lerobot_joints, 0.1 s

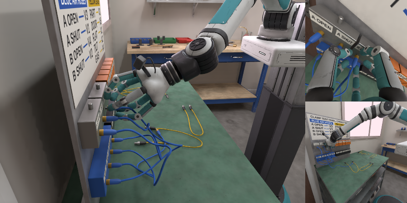R joints -48 63 61 94 -35 37, 737 540 281, 86 10 -50, -5 -96 -27, 41, tips 0 -29 146, 28 -9 146, 17 23 146, -17 23 147, -27 -9 146. Torso joints 850. Base. Camera 638 1001 520, 1 -90 -45, -100 -1 1
{"j1.pos": -48.1, "j2.pos": 62.8, "j3.pos": 61.5, "j4.pos": 94.1, "j5.pos": -35.3, "j6.pos": 36.9, "grip.pos": 26, "thumb_x.pos": 0.0, "thumb_y.pos": -28.8, "thumb_z.pos": 146.4, "index_x.pos": 28.1, "index_y.pos": -9.3, "index_z.pos": 146.2, "middle_x.pos": 16.9, "middle_y.pos": 23.5, "middle_z.pos": 146.1, "ring_x.pos": -16.8, "ring_y.pos": 23.0, "ring_z.pos": 146.6, "little_x.pos": -27.1, "little_y.pos": -9.0, "little_z.pos": 146.5, "t1.pos": 849.5, "forward.pos": 0.0, "left.pos": 0.0, "turn_left.pos": 0.0}

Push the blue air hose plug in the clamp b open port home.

{"j1.pos": -47.9, "j2.pos": 63.4, "j3.pos": 61.3, "j4.pos": 94.0, "j5.pos": -34.8, "j6.pos": 36.8, "grip.pos": 21, "thumb_x.pos": 0.0, "thumb_y.pos": -23.8, "thumb_z.pos": 146.4, "index_x.pos": 24.1, "index_y.pos": -8.3, "index_z.pos": 146.2, "middle_x.pos": 15.1, "middle_y.pos": 21.0, "middle_z.pos": 146.1, "ring_x.pos": -14.6, "ring_y.pos": 19.7, "ring_z.pos": 146.6, "little_x.pos": -23.0, "little_y.pos": -7.0, "little_z.pos": 146.5, "t1.pos": 849.5, "forward.pos": 0.0, "left.pos": 0.0, "turn_left.pos": 0.0}
